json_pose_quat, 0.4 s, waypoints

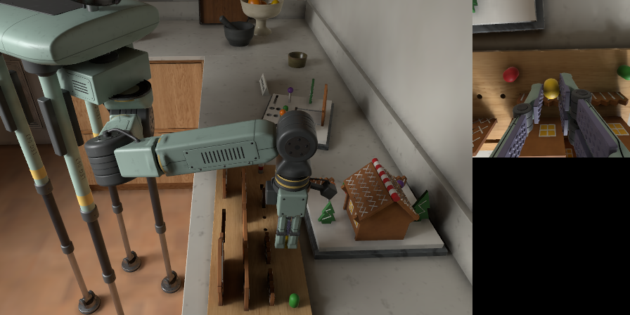R 780 -131 88, 1 0 -100, 51 -86 0, 18. Base. Camera 977 -648 682, -43 69 -59, 85 53 0
{"arm": {"position": [0.780, -0.131, 0.088], "rotation": [0.002, 0.965, 0.264, 0.002], "gripper": 0.018}, "base": [0.000, 0.000, 0.000]}

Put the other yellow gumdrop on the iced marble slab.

{"arm": {"position": [0.704, 0.017, 0.113], "rotation": [0.000, 0.975, 0.222, 0.000], "gripper": 0.017}}
